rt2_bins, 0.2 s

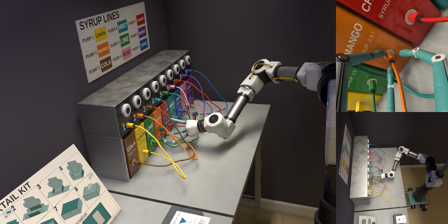R 775 -161 937, 95 0 -30, -30 0 -95, 37, tips 0 -24 199, 22 12 200, -23 10 199. Base. Camera 128 1101 1681, 40 -82 -41, -91 -39 -10

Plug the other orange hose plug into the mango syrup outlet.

0 115 127 132 128 131 126 192 128 128 128 128 128 128 128 129 128 128 128 128
